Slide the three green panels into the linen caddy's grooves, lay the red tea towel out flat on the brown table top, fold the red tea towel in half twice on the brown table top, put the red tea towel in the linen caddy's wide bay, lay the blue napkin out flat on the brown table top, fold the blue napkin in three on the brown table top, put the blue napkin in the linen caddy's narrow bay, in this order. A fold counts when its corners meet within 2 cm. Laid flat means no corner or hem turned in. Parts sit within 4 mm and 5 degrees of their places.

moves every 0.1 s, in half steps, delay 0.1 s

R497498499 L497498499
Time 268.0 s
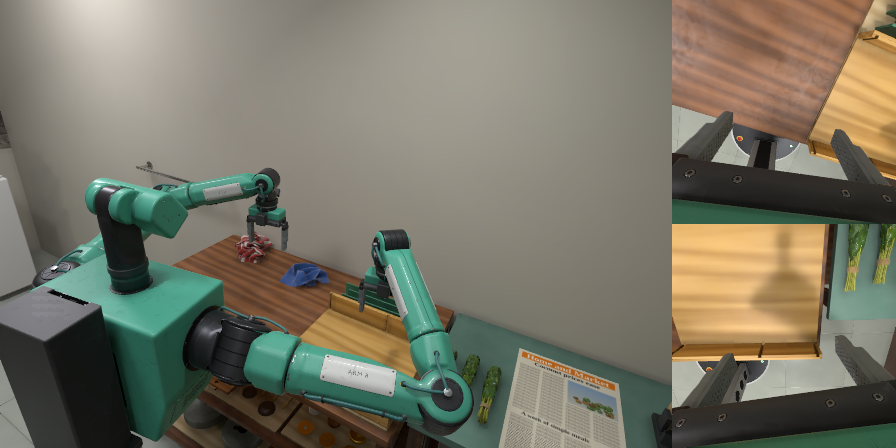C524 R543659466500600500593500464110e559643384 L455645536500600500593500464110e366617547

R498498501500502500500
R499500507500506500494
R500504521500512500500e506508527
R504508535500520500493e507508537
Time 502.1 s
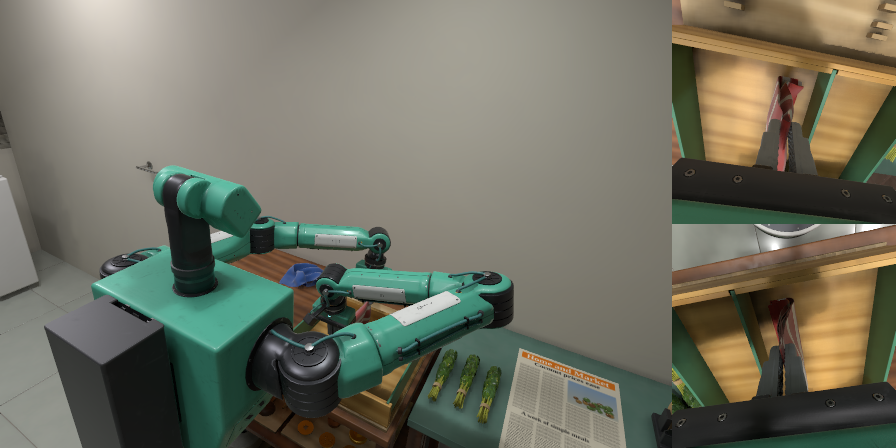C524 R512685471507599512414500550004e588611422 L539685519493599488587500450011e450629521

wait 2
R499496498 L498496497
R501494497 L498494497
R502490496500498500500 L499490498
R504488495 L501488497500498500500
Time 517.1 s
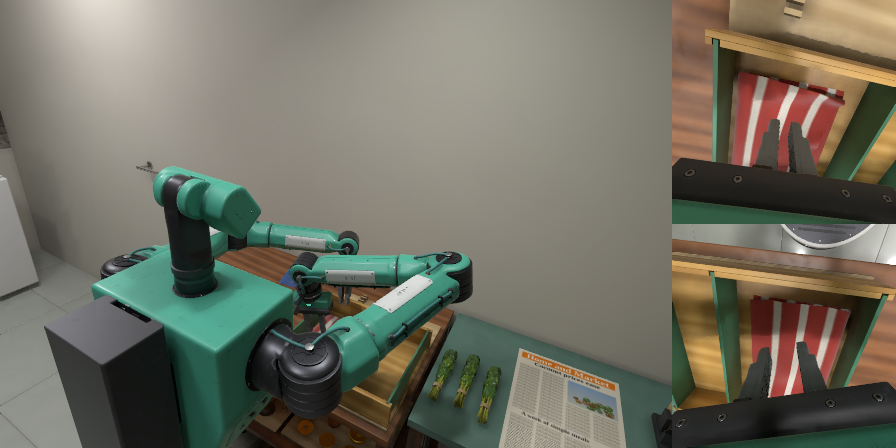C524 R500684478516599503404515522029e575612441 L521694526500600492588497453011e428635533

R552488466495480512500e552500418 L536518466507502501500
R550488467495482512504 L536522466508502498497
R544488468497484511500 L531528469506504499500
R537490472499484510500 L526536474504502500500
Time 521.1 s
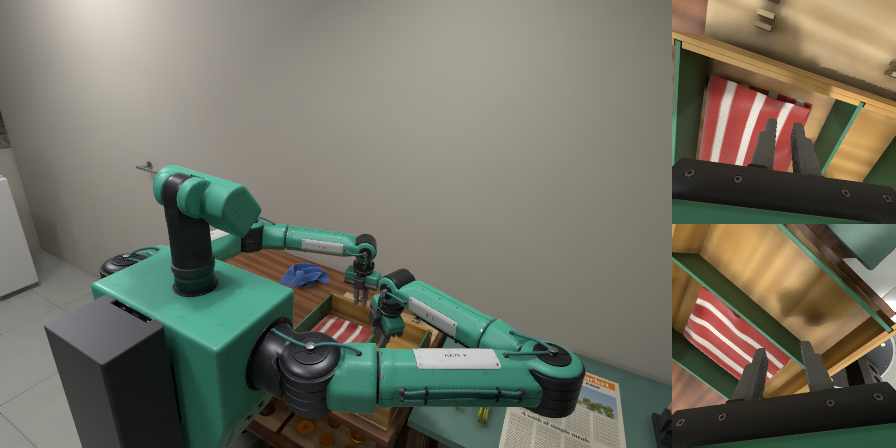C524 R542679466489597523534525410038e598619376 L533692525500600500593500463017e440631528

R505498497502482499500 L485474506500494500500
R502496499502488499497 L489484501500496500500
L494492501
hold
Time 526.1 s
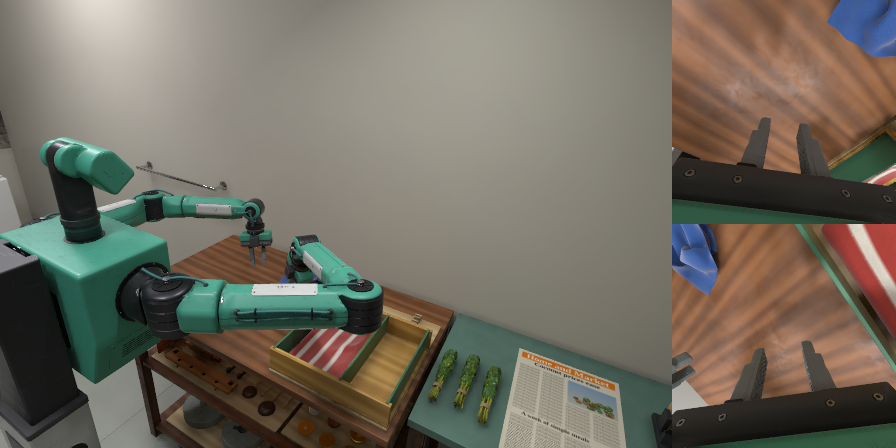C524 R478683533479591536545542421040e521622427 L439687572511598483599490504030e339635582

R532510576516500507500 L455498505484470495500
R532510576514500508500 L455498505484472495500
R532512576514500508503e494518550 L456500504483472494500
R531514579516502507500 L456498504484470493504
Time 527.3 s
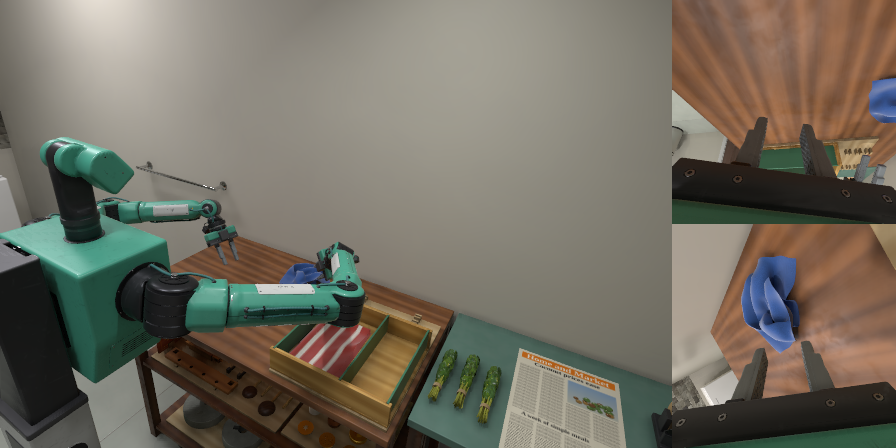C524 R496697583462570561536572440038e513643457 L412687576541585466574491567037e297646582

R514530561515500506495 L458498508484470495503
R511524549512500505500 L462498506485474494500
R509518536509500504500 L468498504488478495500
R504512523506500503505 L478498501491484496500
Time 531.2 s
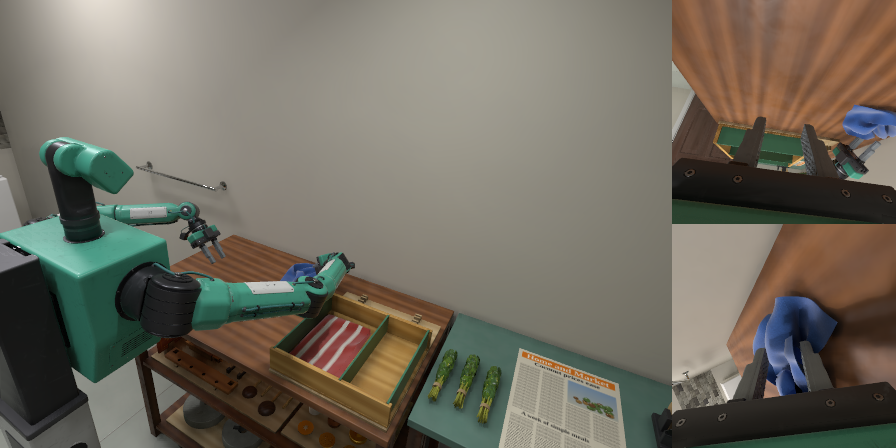C524 R493715612458559569531581450036e490660486 L400686578556576467550500586040e278648577

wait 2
R500498496
R499500494500498500495
R501500493
R501500493500500500494
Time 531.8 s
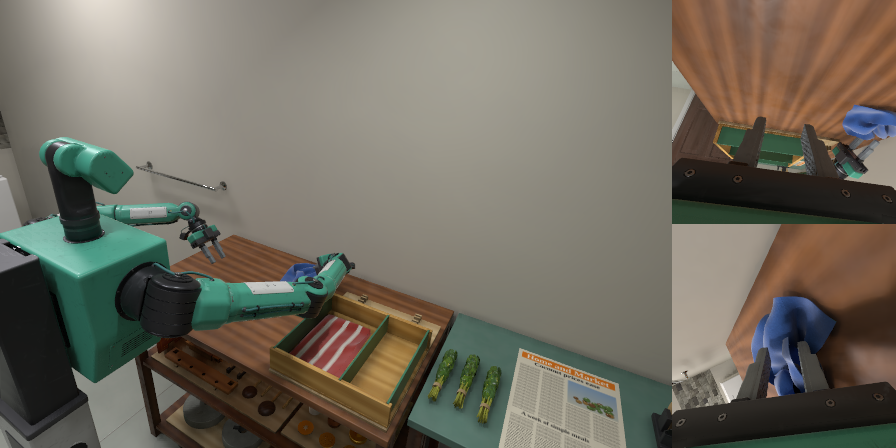C524 R493715611457559568531581450031e490660486 L400686578556576467550500586040e278648577

R502502495
R500502496500500500494
R499500494
R501500493500500500495
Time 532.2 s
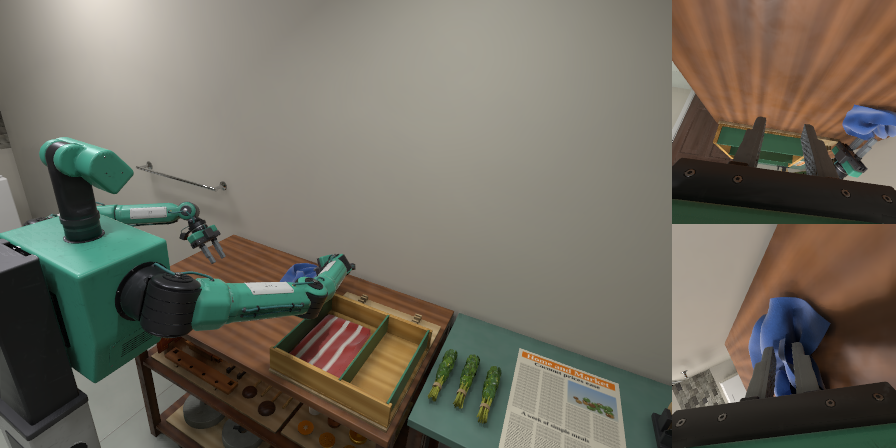C524 R493716611457559568531581450019e490660486 L400686578556576467550500586040e278648577

R502502495
R500502496500500500494
R499502494
R501500493502500499495
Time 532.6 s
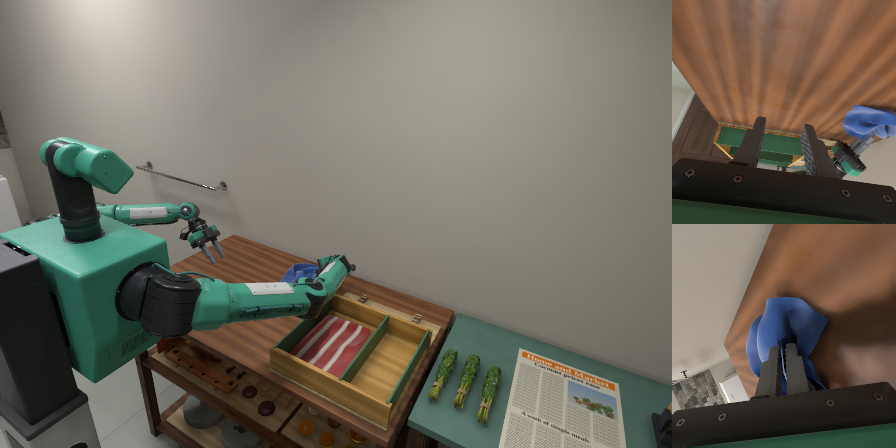C524 R493717610457559568531581450006e490661486 L400686578556576467550500586040e278648577

R502500495
hold
hold
R498496497
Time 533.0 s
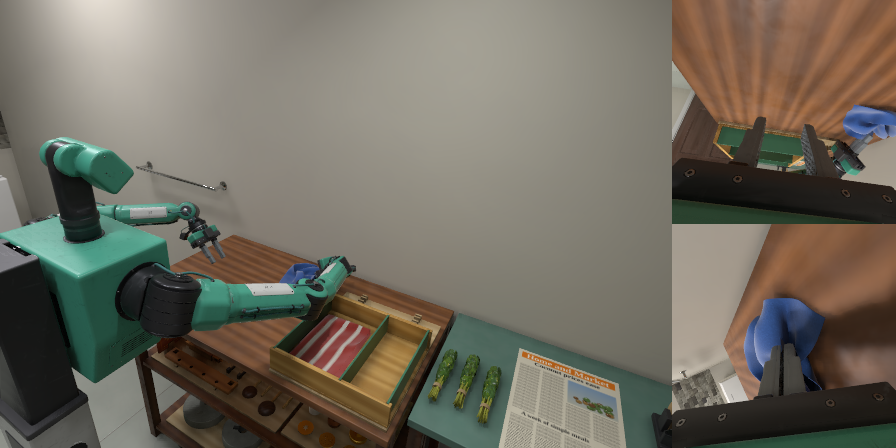C524 R494717610458559569532581450002e490661485 L400686578556576467550500586040e278648577

hold
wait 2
R498492497498502501500
R498486492497504499500
R498476488496506498500e523480484
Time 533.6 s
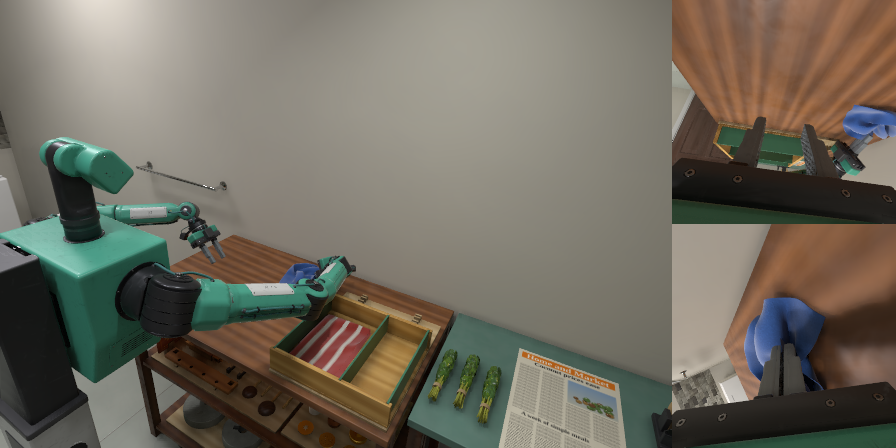C524 R494717610458559569531581450002e491661485 L400686578556576467550500586040e278648577

R496468481494510497500
R495456475491512496500
R493448472491514496500
R491440468488518495500
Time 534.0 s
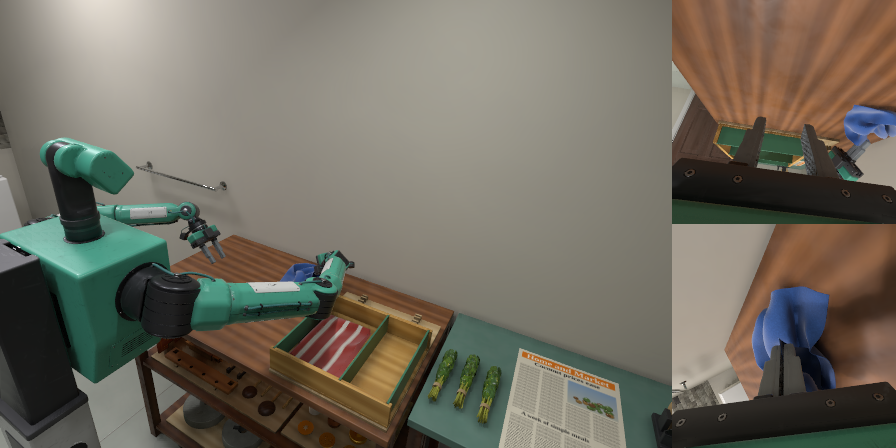C524 R493711607464563568529577444002e499655479 L400686578556576467550500586040e278648577

R489438465485520494500
R485436462486520496500
R482438460488520500500
R478440457488522502500e517420481
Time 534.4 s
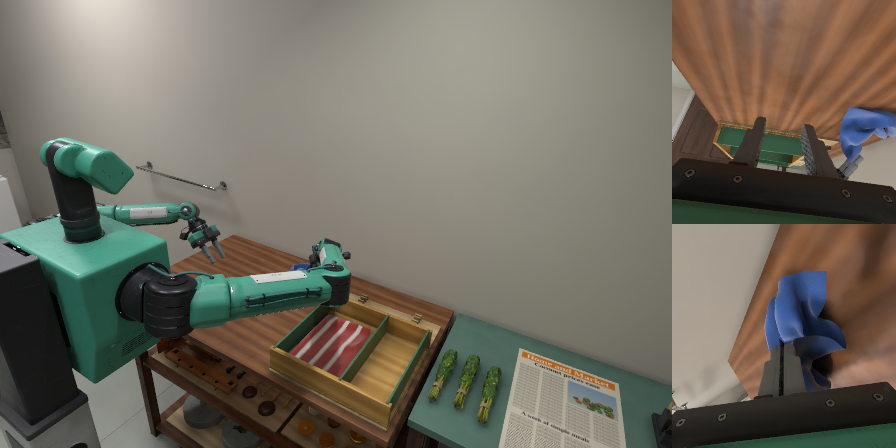C524 R490697599477571567522570433002e509634470 L400686578556576467550500586040e278648577

R478442457488522502500
R476442458488520502500
R474444457489520504500
R476442458490522503500
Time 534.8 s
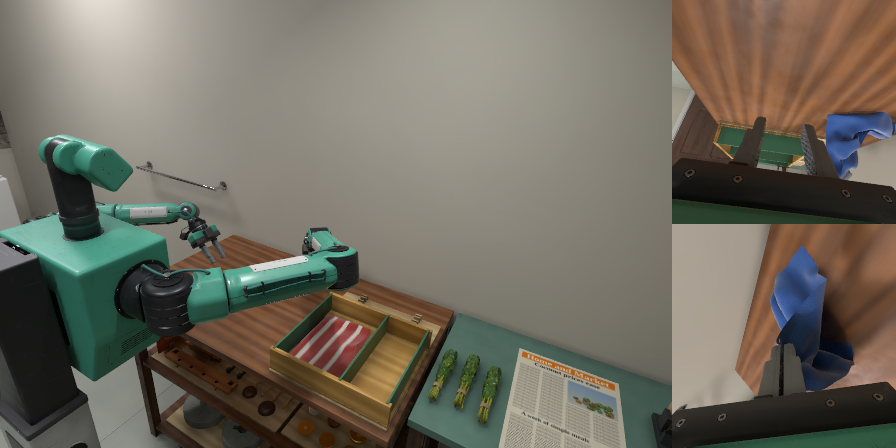C524 R487686591486576564512565425002e511621467 L400686578556576467550500586040e278647576

R475444457488522502500e499444487
R475444457488522502500
R475444457488522502500
R474444455489522504500
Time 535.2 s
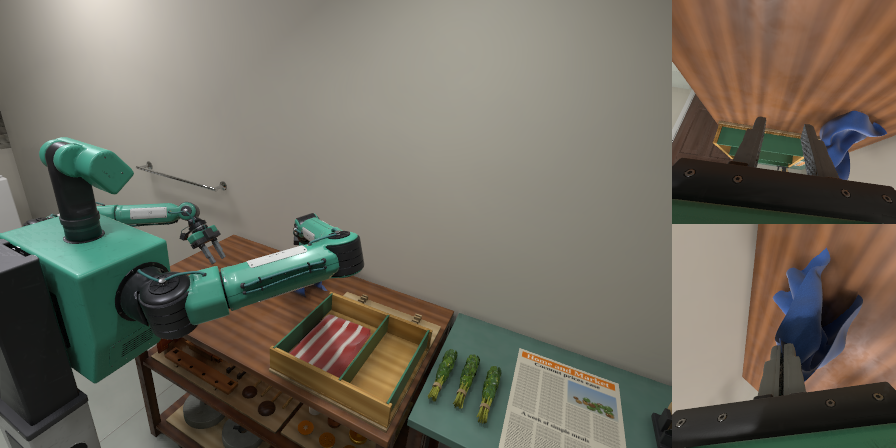C524 R482675582494580559498559420002e512609463 L400687578556576467550500586040e278648577

R471446452489520504500
R470450451490520503500e495458487
R469452449490520506500
R468456447490520506500
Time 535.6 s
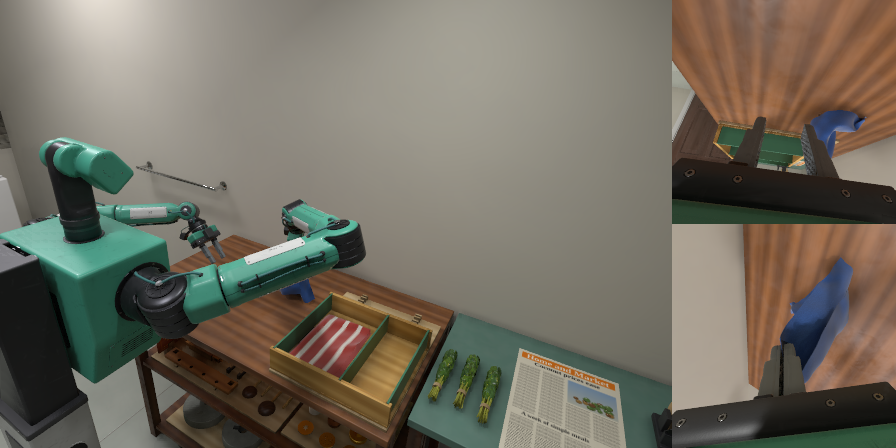C524 R476664573501584554484553417002e512600459 L400686578556576467550500586040e278648577

R467458445490520506500
R466460444491520508500
R468460444491520508500e494468485
R469464446490518506500
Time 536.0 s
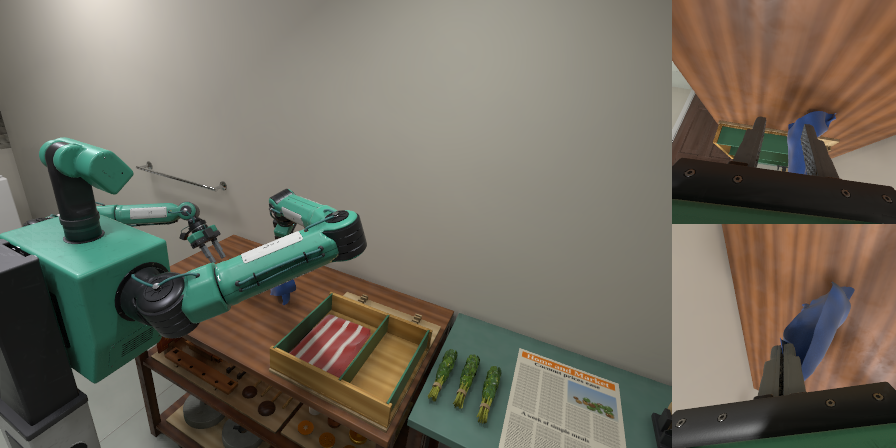C524 R469655561505588547469546417002e511593454 L400686578556576467550500586040e278648577

R471468452491516505500
R476474461493514504500
R480478468494512506500
R487484477496508505500
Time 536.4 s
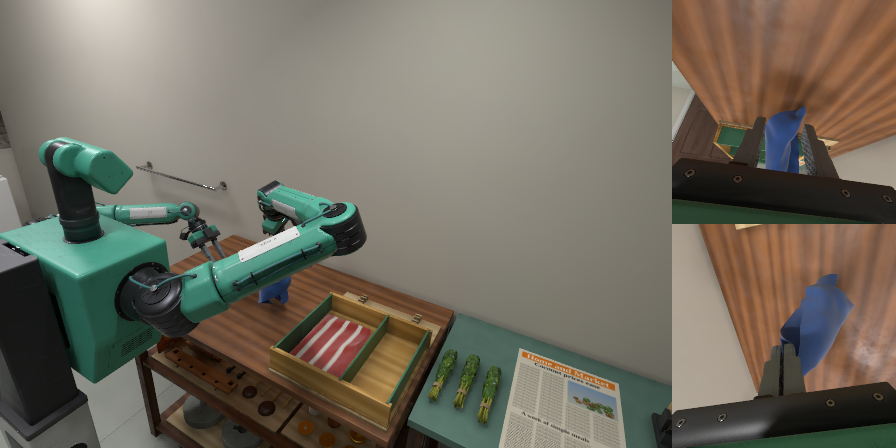C524 R463648551507591541457540419002e510587451 L400686578556576467550500586040e278648577

R492490486498504501500
R496494493
hold
hold
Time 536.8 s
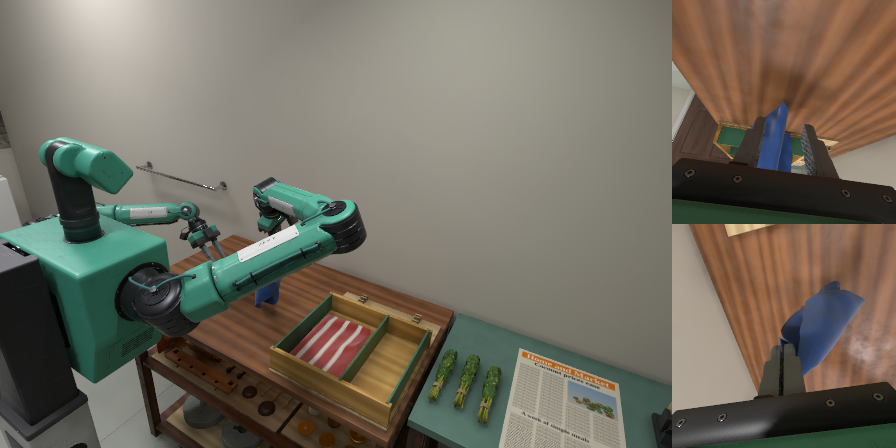C524 R461646548507592539454538420002e510586450 L400686578556576467550500586040e278648577

hold
hold
hold
hold
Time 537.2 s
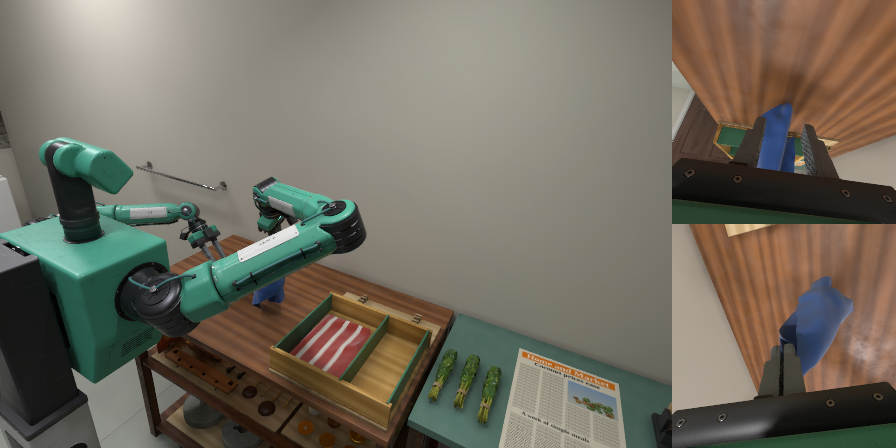C524 R461646548507592539454538420002e510586450 L400686578556576467550500586040e278648577

hold
R499492498e498490504 L499492498e504488502
R499478498e498476504 L499478498e504476502
R498462497e499466503 L499462498e503466501
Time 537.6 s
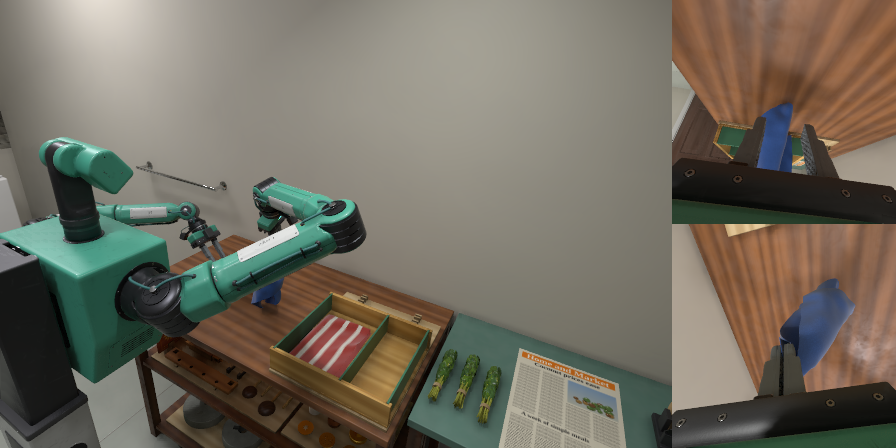C524 R461645549507592539454538420002e510585450 L400686578556576467550500586040e278647577

R500450496e499460503 L498452497e504460502
R500448496e499460503 L500450496e504458502
R499454498e500462504 L501454497e505460502
R499456498e500460504 L501454497e505460502
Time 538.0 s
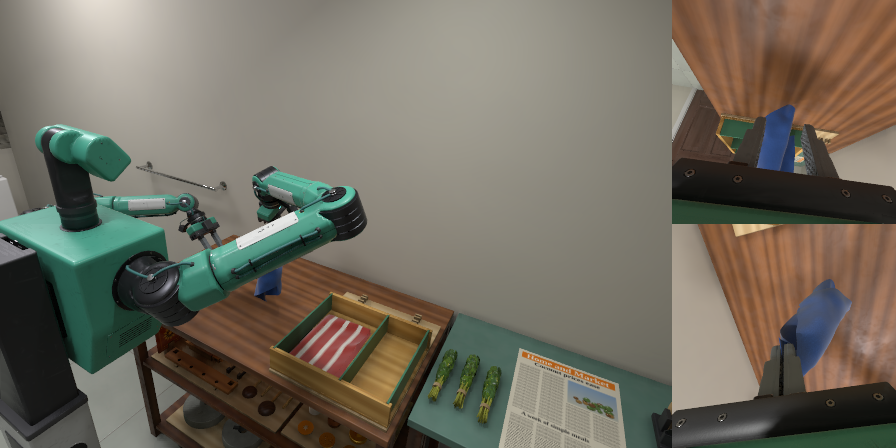C524 R461636548507592539454538420002e509577450 L400677578556576467550500586040e278638577

R499456498e500458504 L499456498e504460500
R499454498e499456503 L499454498e503458501
R500456496e500458504 L499456498e504458502
R500456496e500460504 L499456498e504458502
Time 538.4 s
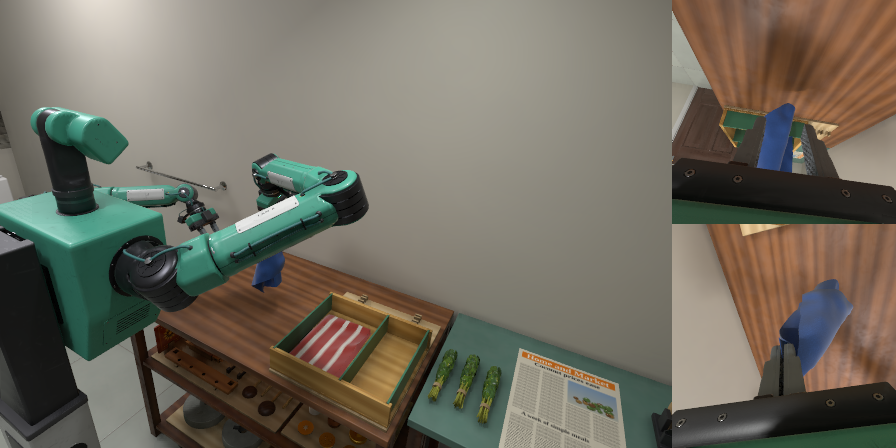C524 R461627549507592539454538420002e509567450 L400667578556576467550500586040e278629577

R499454498e500460504 L499456498e505458502
R499456498e498458505 L499456498e504460502
R499460498e500460504 L499458498e504462500
R498468497e501462506 L501468497e504462500
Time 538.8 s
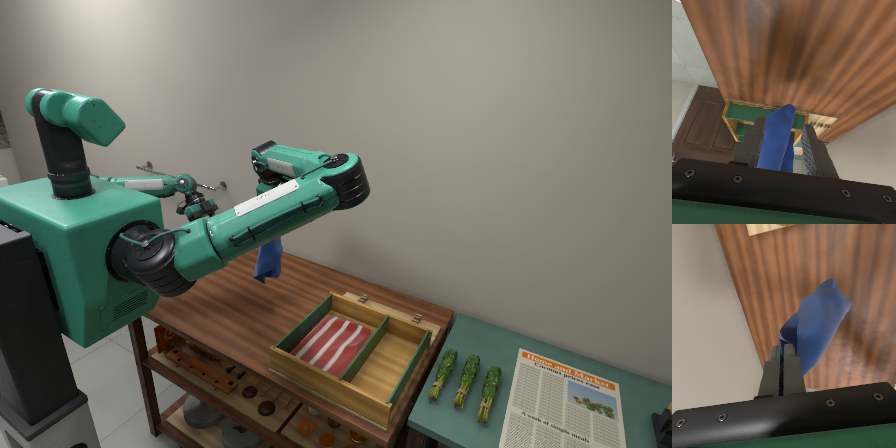C524 R461617549507592539454538420002e509558450 L400658578556576467550500586040e278620577

R500482496 L500482496
R501494497
hold
L500496500
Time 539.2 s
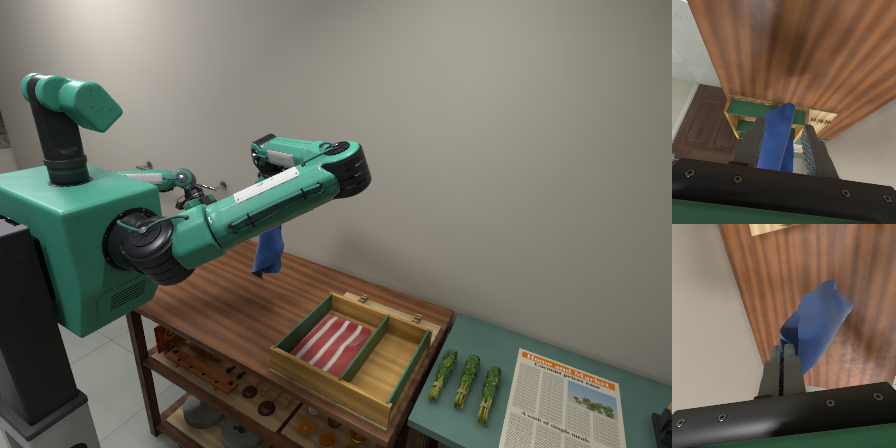C524 R461614548507592539454538420002e510553450 L400654578556576467550500586040e278615577

hold
hold
hold
hold
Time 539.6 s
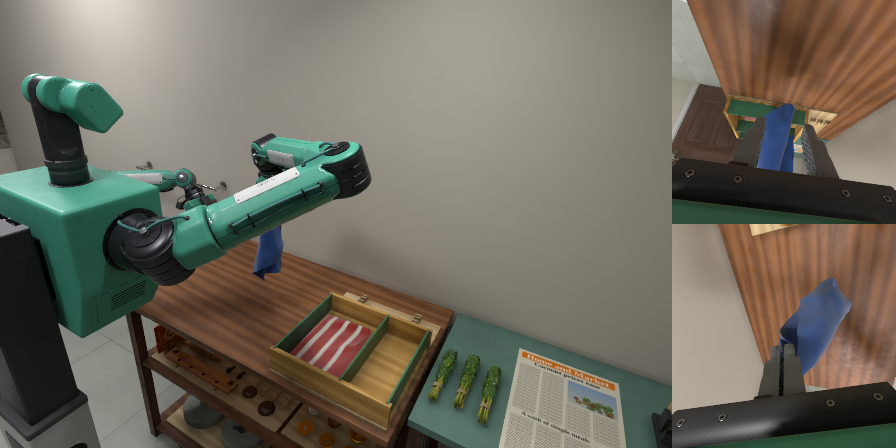C524 R461613549507592539454538420002e510553450 L400654578556576467550500586040e278615577

hold
hold
hold
hold
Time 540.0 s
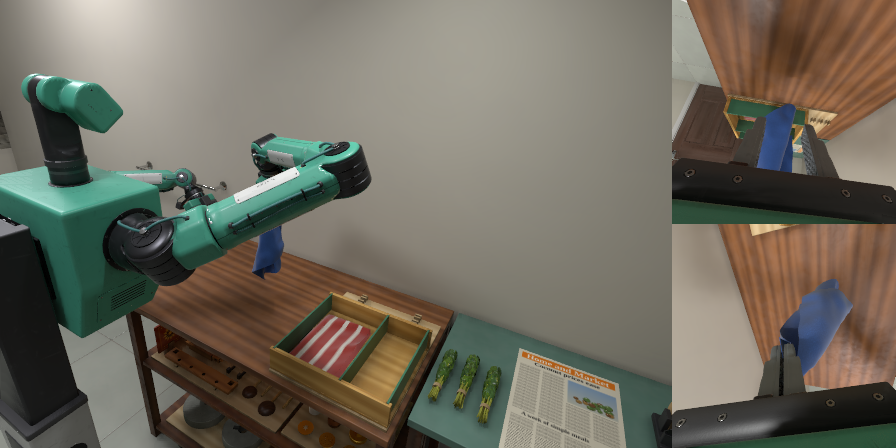C524 R462613549507592539454538420002e510553450 L400654578556576467550500586040e278615577

hold
hold
hold
hold
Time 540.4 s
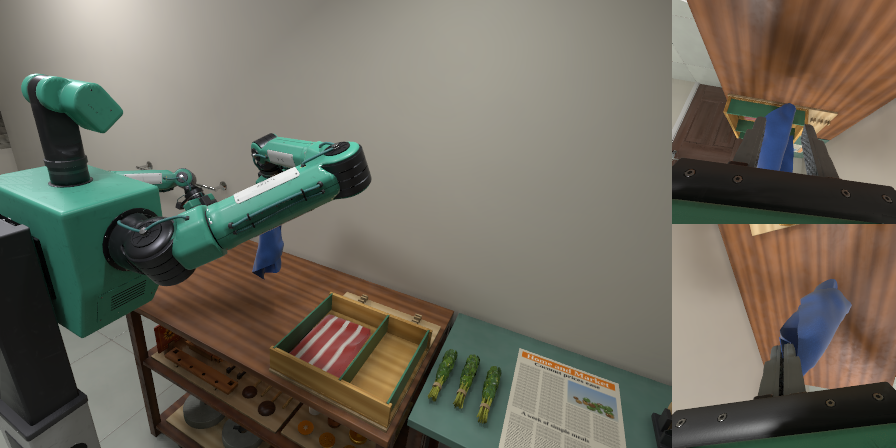C524 R462613549507592539454538420002e510553450 L400654578556576467550500586040e278615577

hold
hold
hold
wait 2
B499502500
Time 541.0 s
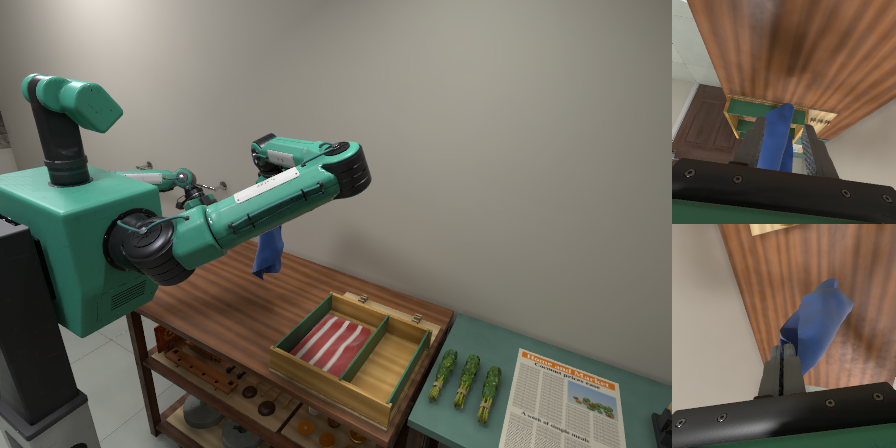C524 R462613549507592539454538420002e510553450 L400654578556576467550500586040e278615577

B496507500
B491516500
B485527500
B480536500
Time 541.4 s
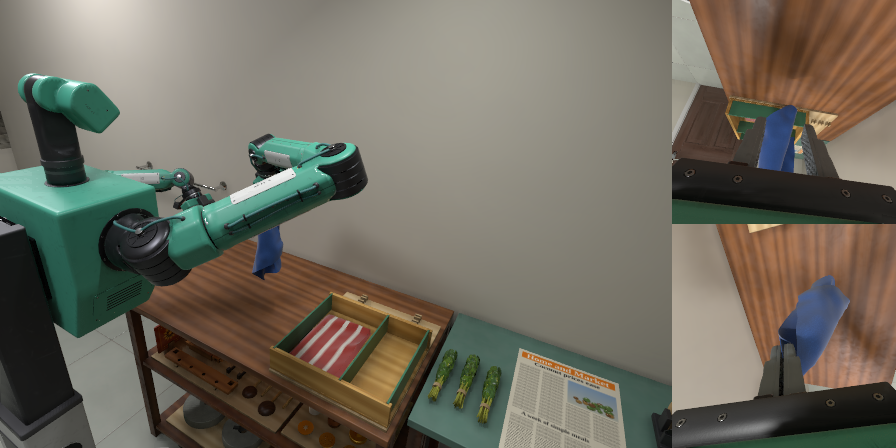C524 R458614548506592539454538420002e506553450 L396654578555577467550500586040e275615577

B476543500
B472550500
B470555500
B468558499
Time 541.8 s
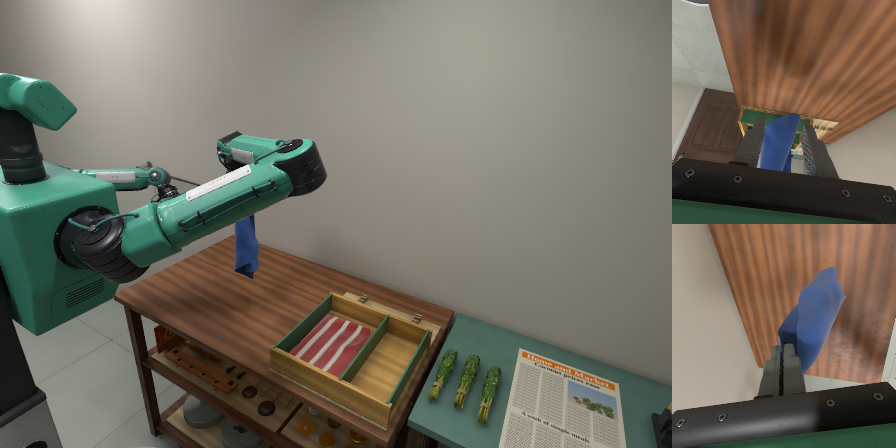C524 R434613549507592539454538420002e485553450 L373654579556576467550500586040e254615577

B467559500
B467559500
B469557500
B471553500
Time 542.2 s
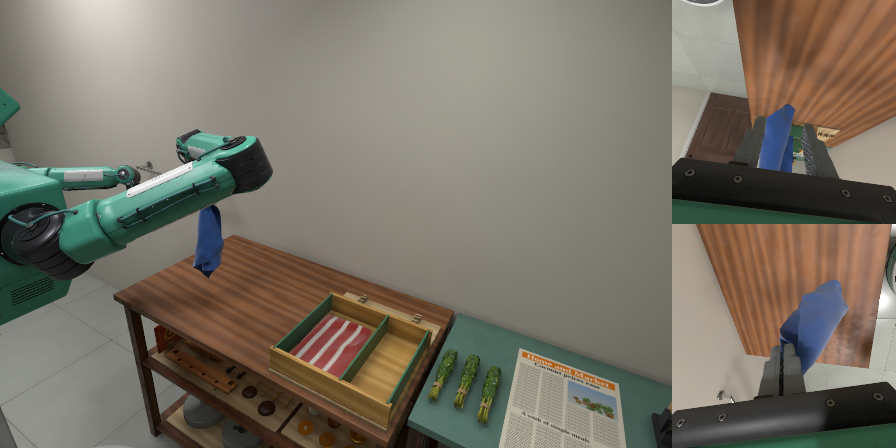C524 R405613549507592539454538420002e457553451 L344654579556576467550500586040e226615578

B474547500
B478539500
B483531500
B488522500
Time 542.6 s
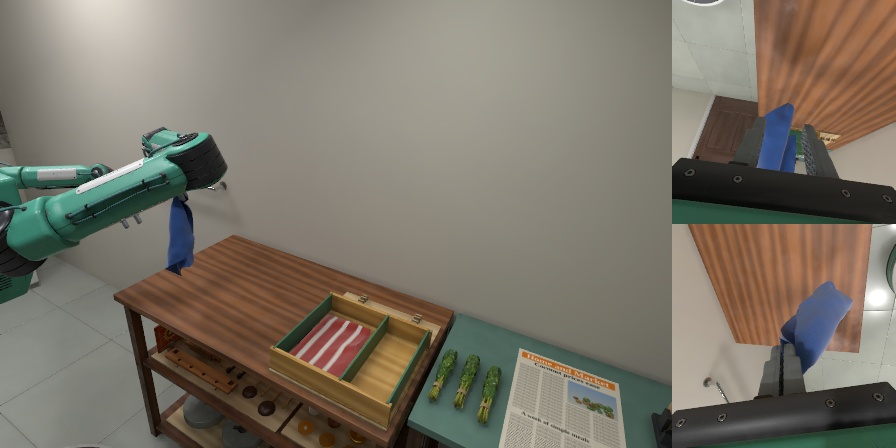C524 R383613550507592539454538420002e434553451 L322654580556576467550500586040e203615578

B494512500
hold
hold
hold
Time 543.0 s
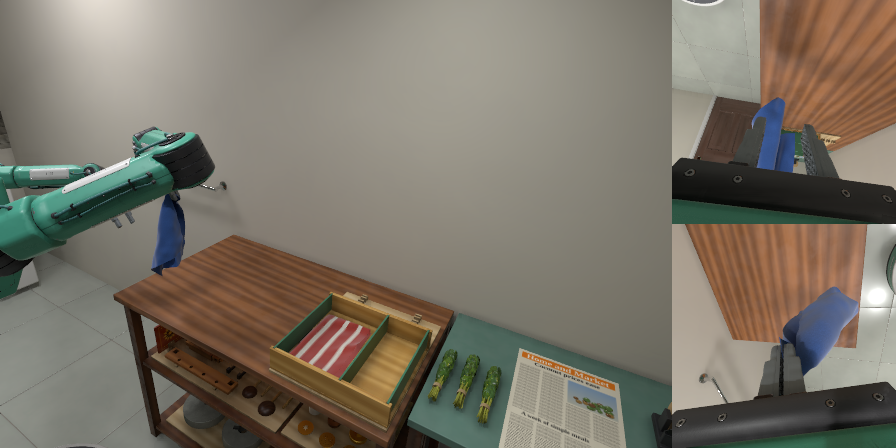C524 R379613550507592539454538420002e427553451 L318654580556576467550500586040e196615579

hold
R493494495500500500500
R494496497
hold
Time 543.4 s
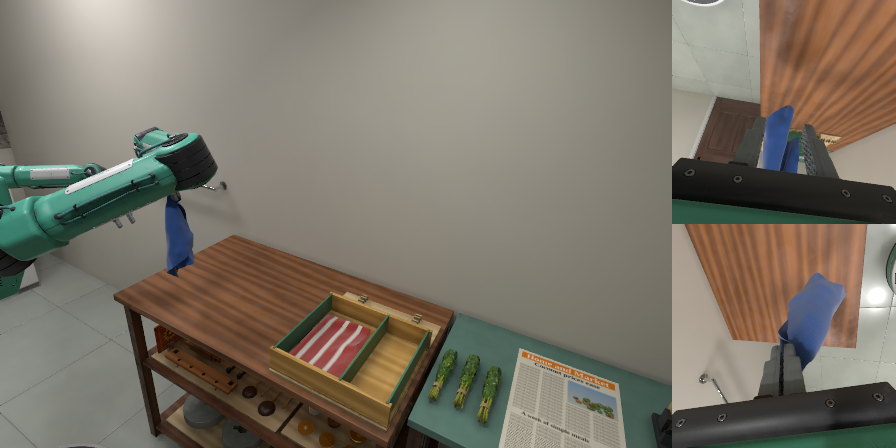C524 R379613550507592539454538420002e427553451 L318654580556576467550500586040e196615578

hold
hold
hold
hold
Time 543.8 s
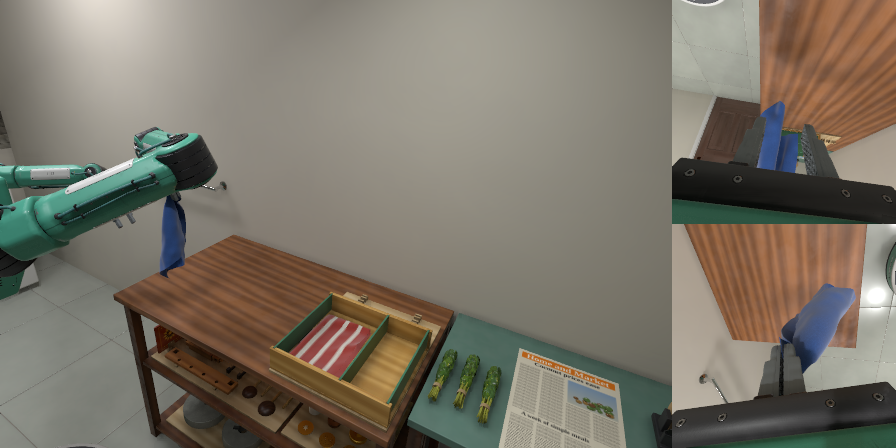C524 R379613550507592539454538420002e427553451 L318654580556576467550500586040e196615578

hold
hold
hold
hold
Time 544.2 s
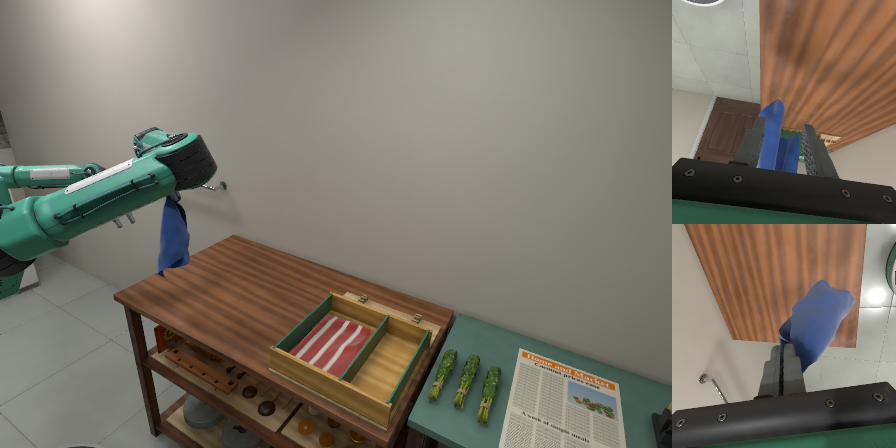C524 R379613550507592539454538420002e427553451 L318654580556576467550500586040e196615578

hold
hold
hold
hold
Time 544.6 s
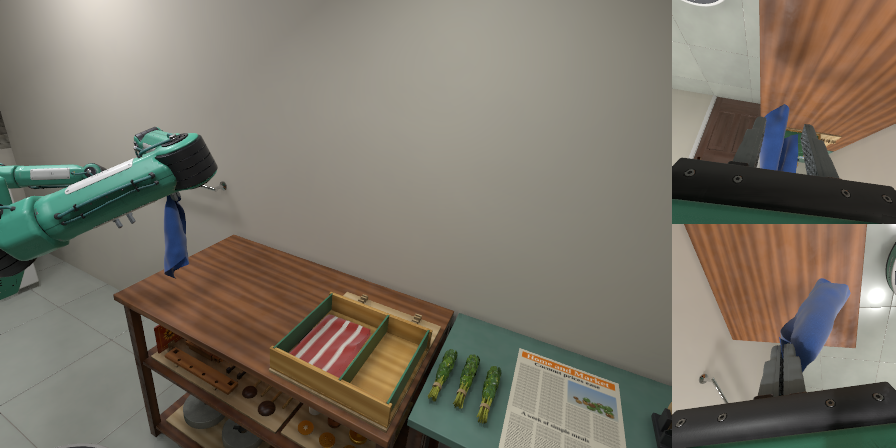C524 R379613550507592539454538420002e427553451 L318654580556576467550500586040e196615578

hold
hold
hold
hold
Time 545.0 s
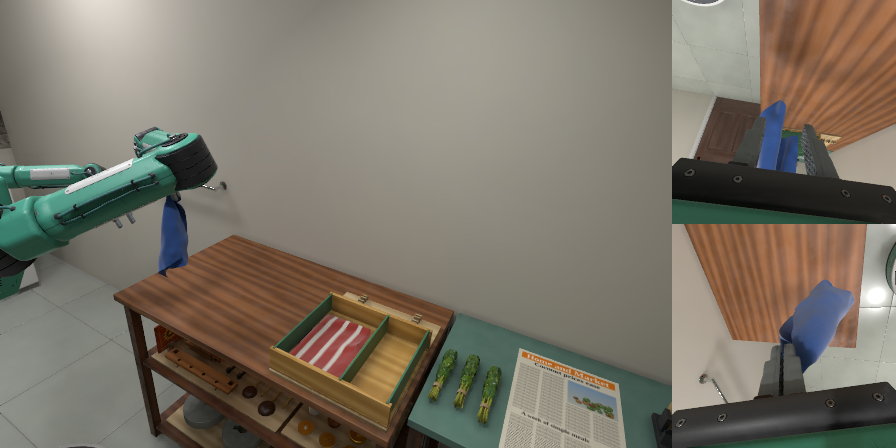C524 R379613550507592539454538420002e427553451 L318654580556576467550500586040e196615578

hold
hold
hold
hold
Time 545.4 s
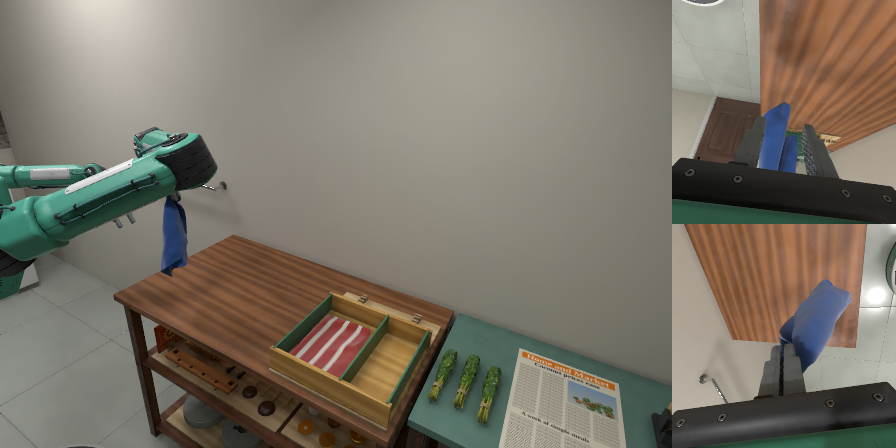C524 R379613550507592539454538420002e427553451 L318654580556576467550500586040e196615578

hold
hold
hold
hold
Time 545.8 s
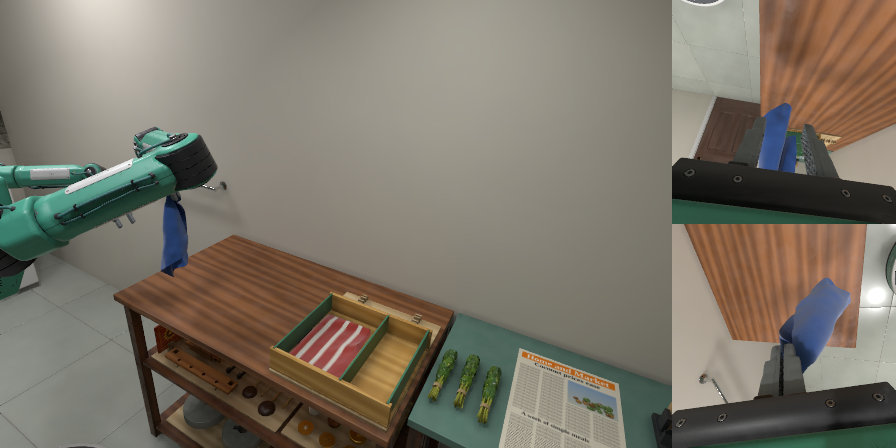C524 R379613550507592539454538420002e427553451 L318654580556576467550500586040e196615578

hold
hold
hold
hold
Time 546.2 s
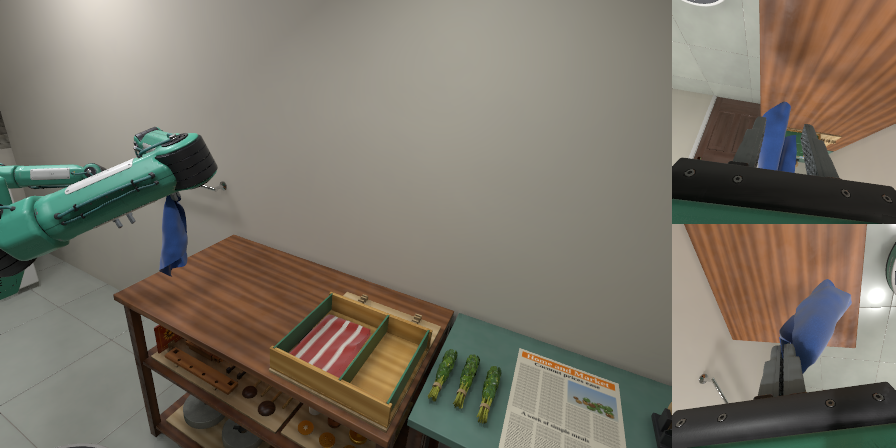C524 R379613550507592539454538420002e427553451 L318654580556576467550500586040e196615578

hold
hold
hold
hold
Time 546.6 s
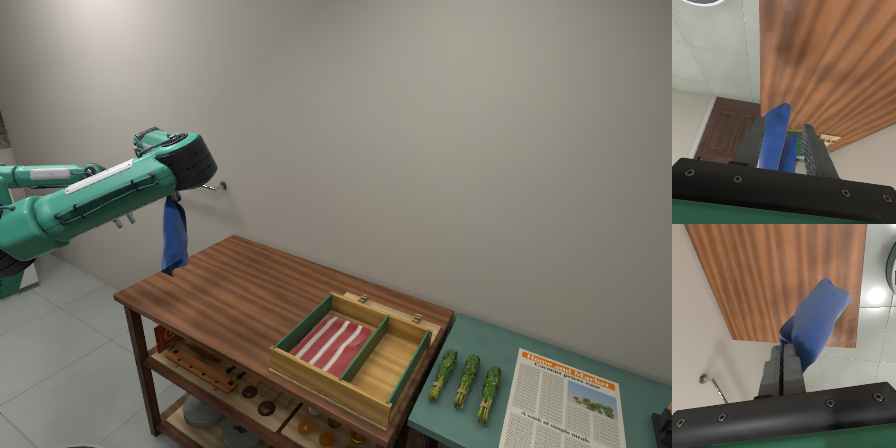C524 R379613550507592539454538420002e427553451 L318654580556576467550500586040e196615578

hold
hold
hold
hold
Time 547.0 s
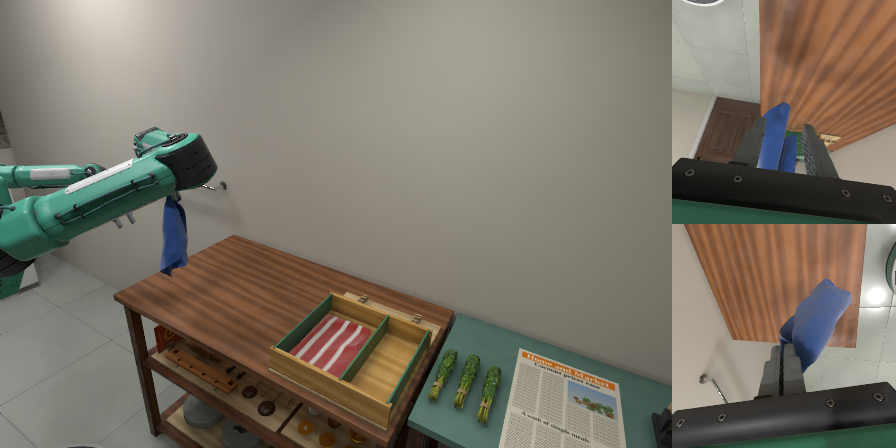C524 R379613550507592539454538420002e427553451 L318654580556576467550500586040e196615578

hold
hold
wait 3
R499498498500498500500 L501498497
R499498498500496500500 L502500496499500498500
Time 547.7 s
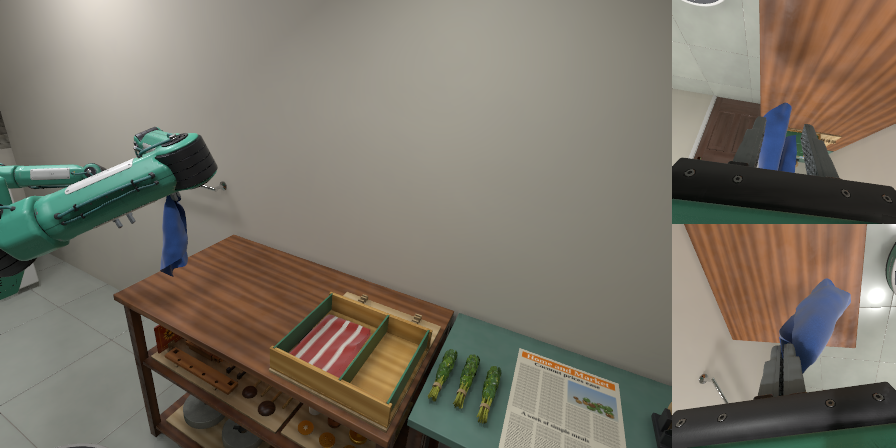C524 R379613550507592539454538420002e427553451 L318654580556576467550500586040e196615578

R500498500500492500500 L506502494497500495500
R500498500500488500500 L510502494495500491500
R501498502500484500500 L514502492494500490500
R503500501500480500500 L516504491493500488500
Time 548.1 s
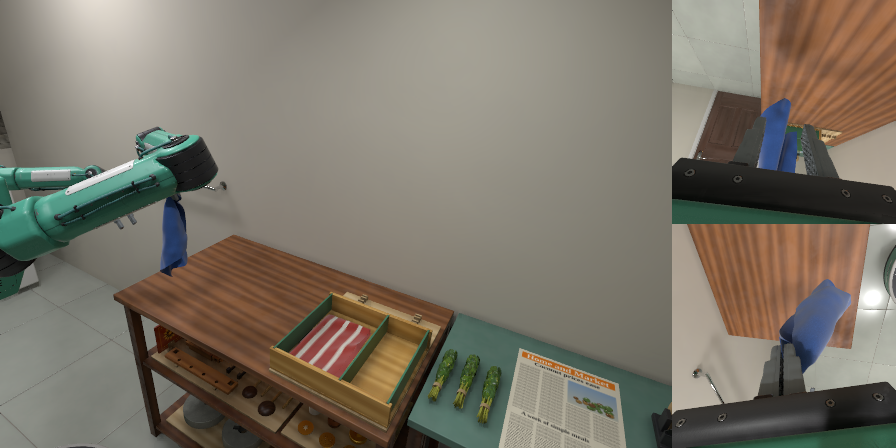C524 R379613551504592539460538417002e427554451 L320655579559573465550500586040e196616578

R502498503500476500500 L518506487492500486500
R502498503501472502500 L521506488492500486504
R503498505500468500500 L521508488491500484500
R503500505500466500500 L520506491491500484497
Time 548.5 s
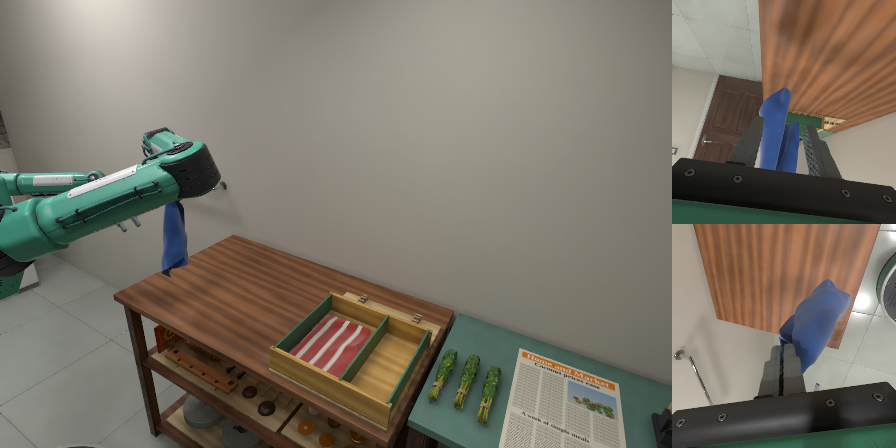C524 R380613552496592540476538411002e429557450 L324656577566564461551500586044e197621577

R501498506500466500500 L519506489491500484500
R501498506500466500500e503514505 L519506489491500484500
R503498505500466500500 L520506491491500484500
R503498505500466500500 L522506490491500484500
